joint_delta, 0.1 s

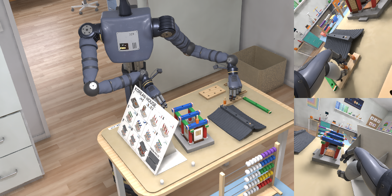R joints 49 2 -110 112 -16 -88 112, 329 171 120, 26 40 -88, 92 17 35, 31, tips 15 24 124, 24 70 126, 6 70 126, -10 40 66, -21 39 60. L joints -38 24 58 96 73 -68 -53, 205 592 54, 0 -1 -100, -100 2 0, 9, tips 15 -34 124, 24 -59 126, 6 -58 124, -10 -41 59, -21 -40 54. Torso joints 752. Base. Camera 1990 133 1263, -84 -3 -55, 3 100 -9

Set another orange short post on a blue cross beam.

R500500500500500500500501t500500500i500500500m500500500r500500500l500500500 L496505507507503493508491t501495499i499504499m500501500r500500501l500500500 B500500500
